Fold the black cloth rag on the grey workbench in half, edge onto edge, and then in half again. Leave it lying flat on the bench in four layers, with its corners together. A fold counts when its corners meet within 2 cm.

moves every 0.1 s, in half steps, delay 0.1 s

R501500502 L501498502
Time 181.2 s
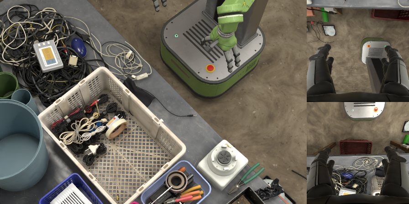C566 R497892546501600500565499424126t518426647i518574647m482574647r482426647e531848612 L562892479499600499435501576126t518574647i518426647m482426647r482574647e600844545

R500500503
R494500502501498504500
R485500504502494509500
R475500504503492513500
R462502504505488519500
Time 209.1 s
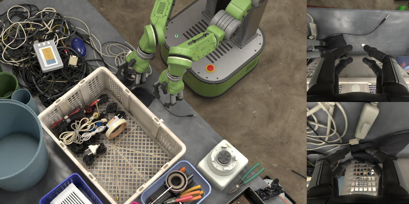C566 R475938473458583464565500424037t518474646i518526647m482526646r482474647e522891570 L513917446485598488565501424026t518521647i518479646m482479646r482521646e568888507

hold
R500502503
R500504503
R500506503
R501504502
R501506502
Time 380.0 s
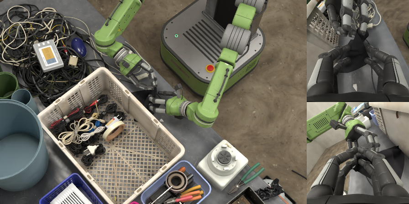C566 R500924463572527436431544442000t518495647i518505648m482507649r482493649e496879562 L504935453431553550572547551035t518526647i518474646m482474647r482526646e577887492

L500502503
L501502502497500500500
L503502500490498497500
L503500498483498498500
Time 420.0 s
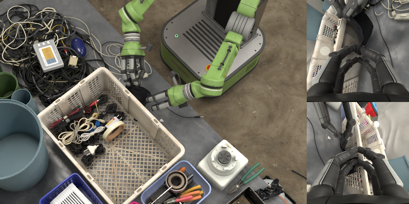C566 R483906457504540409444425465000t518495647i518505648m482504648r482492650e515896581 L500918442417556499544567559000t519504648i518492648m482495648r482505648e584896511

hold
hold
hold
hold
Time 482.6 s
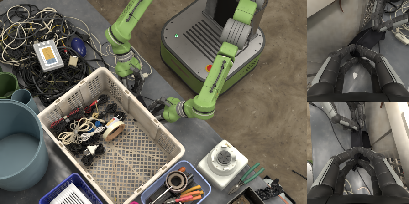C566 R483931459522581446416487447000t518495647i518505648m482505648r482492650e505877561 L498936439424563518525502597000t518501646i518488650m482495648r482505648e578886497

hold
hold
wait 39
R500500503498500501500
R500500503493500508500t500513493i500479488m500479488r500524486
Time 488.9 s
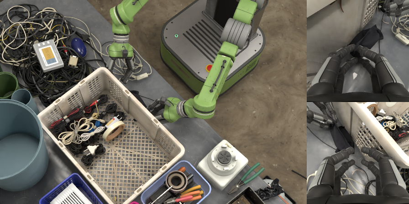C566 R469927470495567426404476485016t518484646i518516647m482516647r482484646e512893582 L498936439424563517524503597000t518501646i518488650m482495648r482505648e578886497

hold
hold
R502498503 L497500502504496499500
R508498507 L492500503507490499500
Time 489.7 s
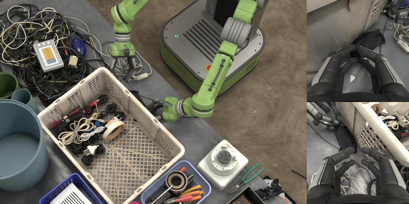C566 R472926471496568426404477484016t518484646i518516647m482516647r482484646e513893583 L496937439422562514512493599000t518501646i518488650m482495648r482505648e578887499

R517496509 L494500502506492501500
R512498506
R505498504500500500500
hold
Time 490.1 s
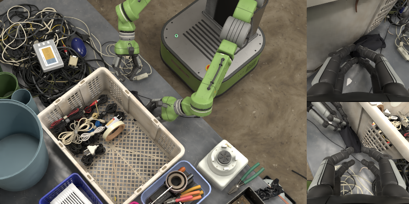C566 R475926473496568426404477484016t518484646i518516647m482516647r482484646e516894585 L494938439421561512505488599000t518501646i518488650m482495648r482505648e578887500

hold
L504496499t500487493r500478488
L508496494t500493495i500522488m500515491r500485491
L513494487t500505499i500508494m500501496r500499496
L518494484t500513501i500498497m500491499r500508499
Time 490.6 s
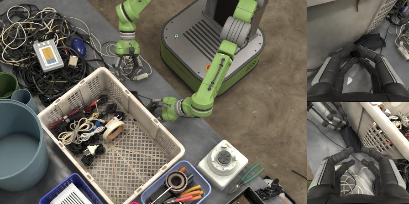C566 R476926473496568427404477484016t518484646i518516647m482516647r482484646e516894585 L495937438421561512505488599000t518501646i518489650m482495648r482505648e578887499

L521494481t500514501i500496497m500490500r500509500
L524494482497502500500t500512501i500493499m500492501
L528488484491510502500t500505500i500496500
L530482487487518503500t500501500
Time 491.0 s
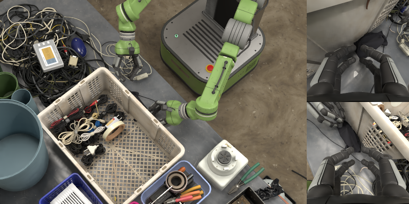C566 R476926473496568427404477484016t518484646i518516647m482516647r482484646e516894585 L499937434421561512506488599013t518515647i518487646m482487647r482513647e579886497

L534478489482522503500t500498500
L533476490480524503500
L531480491482524503500
L522482493487520503500
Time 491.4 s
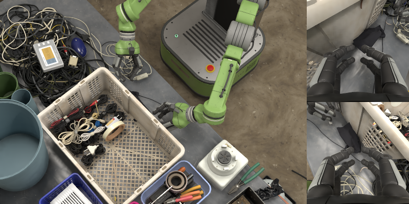C566 R476926473496568427404477484016t518484646i518516647m482516647r482484646e516894585 L506933431422560516520500598015t518515647i518485646m482485647r482515647e581884493

L515490496
L504494499497504500500
hold
hold
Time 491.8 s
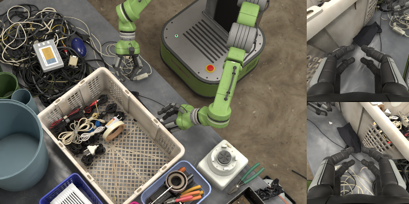C566 R476926473496568427404477484016t518484646i518516647m482516647r482484646e516894585 L509931430423560519529506596014t518515647i518485646m482485647r482515647e582883491

hold
hold
R504500499501506502500
R508502494502514503500
R513502487506522505500
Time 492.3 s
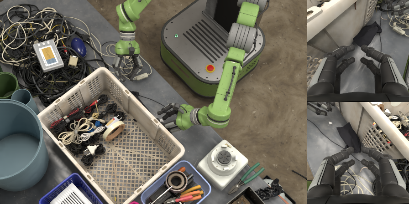C566 R476926473495568427404477485016t518484646i518516647m482516647r482484646e516894585 L509931430423561519529506596014t518515647i518485646m482485647r482515647e582882491

R517502482508530507500
R518502478509536508500
R520506477509536508500
R519510472509536508500
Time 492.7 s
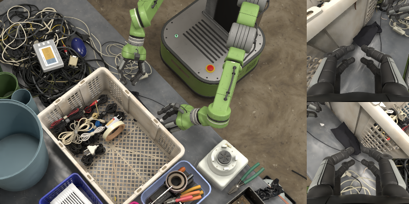C566 R478927469478571433404474503016t518484646i518516647m482516647r482484646e520893582 L509931430423561519529506596014t518515647i518485646m482485647r482515647e582882491

R518512468509536508500
R517516469508532507500
R515518473506524505500
R509520485504514505500
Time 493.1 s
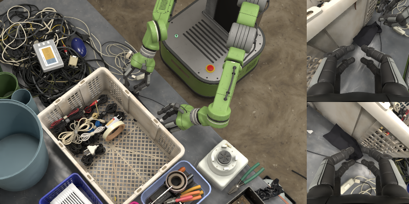C566 R481930462460574445408468524016t518484646i518516647m482516647r482484646e524889572 L509931430423561519529506596014t518515647i518485646m482485647r482515647e581882491

R504518495501506502500
R501516502500502500500
R500512503
hold
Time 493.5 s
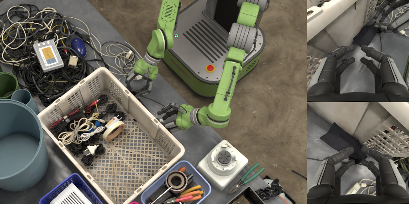C566 R482935460455574450411466530016t518484646i518516647m482516647r482484646e525888568 L509931430423561519529506596014t518515647i518485646m482485647r482515647e581882491

hold
hold
hold
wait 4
R500502503
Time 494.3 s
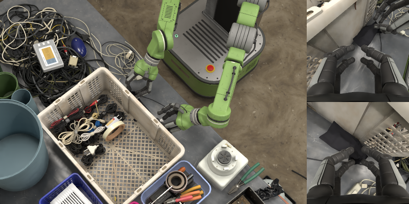C566 R482935460455574450411466530016t518484646i518516647m482516647r482484646e525889568 L509931430423560519529506596014t518515647i518485646m482485647r482515647e582882491

R500504503
R500506503
R500504500
R501504502
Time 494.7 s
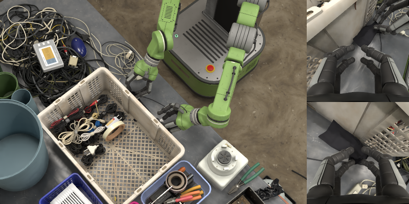C566 R482937460455574450411466530016t518484646i518516647m482516647r482484646e525889568 L509931430423561519529506596014t518515647i518485646m482485647r482515647e581882491

hold
R500502503
R498502504
R496502508
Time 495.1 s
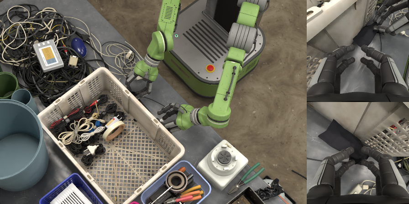C566 R482937460455574450411466530016t518484646i518516647m482516647r482484646e525889568 L509931430423560519529506596014t518515647i518485646m482485647r482515647e581882491

R495502514
R495504514
R495504514
R495502514r500499501
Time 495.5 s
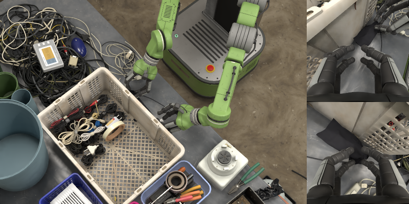C566 R481938462455574449411466530016t518484646i518516647m482516647r482485646e524890569 L509931430423560519529506596014t518515647i518485646m482485647r482515647e581882491

R494502515
R493502513
R494504515
R495504514
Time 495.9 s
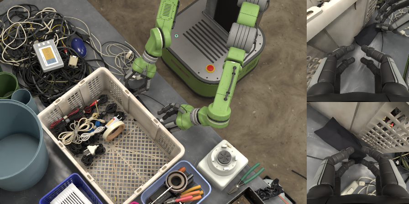C566 R480937464455574449411466530016t518484646i518516647m482516647r482484647e524891571 L509931430423560519529506596014t518515647i518485646m482485647r482515647e581882491

R494504515
R494504515
R494504512
hold
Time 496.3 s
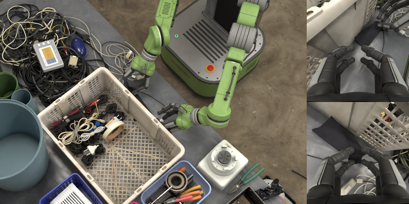C566 R479937466455574449411466530016t518484646i518516647m482516647r482484647e524891573 L509931430423560519529506596014t518515647i518485646m482485647r482515647e581882491

hold
R499504506
hold
Rr500500499
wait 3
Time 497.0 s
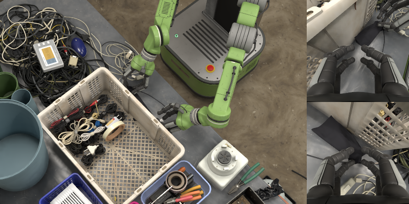C566 R479938466455574450411466530016t518484646i518516647m482516647r482484646e524892573 L509931430423560519529506596014t518515647i518485646m482485647r482515647e581882491

Rr500499501
hold
R501502504
R502502509
R501504512
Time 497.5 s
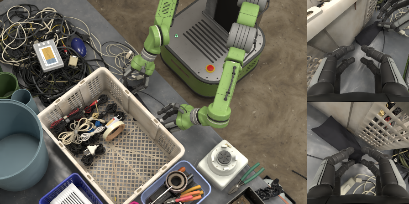C566 R479937466455574450411466530016t518484646i518516647m482516647r482484646e524892573 L509931430423560519529506596014t518515647i518485646m482485647r482515647e581882491

R503504513
R503502513r500499501
R503502513
R501504512r500498501
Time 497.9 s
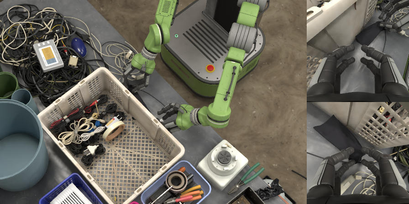C566 R480937468455574450411466530016t518484646i518516647m482516647r482485646e524892575 L509931430423560519529506596014t518515647i518485646m482485647r482515647e581882491

R503504510
R503502510
Rr500497501
hold
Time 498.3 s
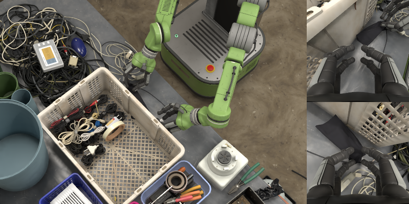C566 R480937470455574450411466530016t518484646i518516647m482516647r482485646e525893576 L509931430423560519529506596014t518515647i518485646m482485647r482515647e581882491

hold
R501504504
Rr500496501
R500496503500500500500
R500492503
R501488504r500496501
R501478507497494500500
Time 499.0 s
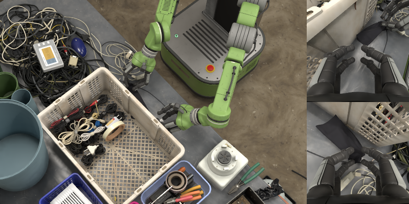C566 R480937470455574450411466530016t518484646i518516647m482516647r482483647e525893577 L509931430423561519529506596014t518515647i518485646m482485647r482515647e581882491

R497468512496488498500r500501500
R494464522492480496500
R492462526489474493500r500502499
R492468529487470493500
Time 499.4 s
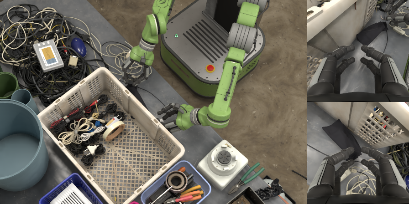C566 R480931473462572442408469522016t518484646i518516647m482516647r482483647e524894581 L509931430423560520529506596014t518515647i518485646m482485647r482515647e581882491

R491472527485468491500
R494480528485468491500
R492484526487470493500
R494486522488474494500
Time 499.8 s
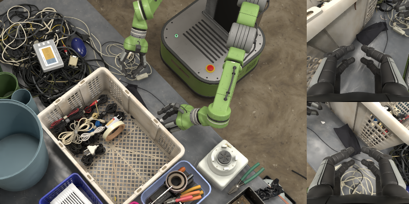C566 R479926478481568429403476503016t518484646i518516647m482516647r482484646e522896590 L509931430423560520529506596014t518515647i518485646m482485647r482515647e581882491

R495488519491478495500
hold
R499498506497496500500
hold
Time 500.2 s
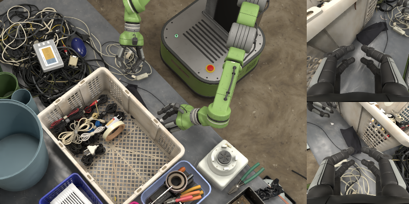C566 R478924480491564424403478492016t518484646i518516647m482516647r482484646e521897594 L509931430423560519529506596014t518515647i518485646m482485647r482515647e582882491

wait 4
R501500502
hold
hold
R498500501502500499500
R500500497503504500500 L496496508496502501500
